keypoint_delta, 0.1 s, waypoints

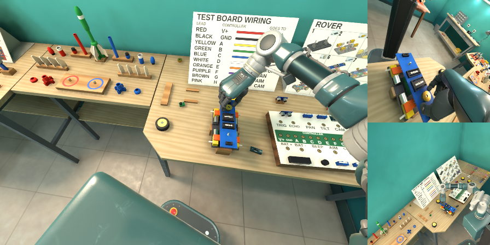R 167 472 361, 0 100 0, -89 0 -46, 19, tips 15 24 124, 15 71 125, 6 44 74, -10 41 66, -22 39 60. Base. Head 28 58. Camera 1350, 0 85 52, 100 0 0

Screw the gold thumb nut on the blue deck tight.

R499500500485500491518500508t501510498i501490498m500500499r500500499l500500499 B500500500
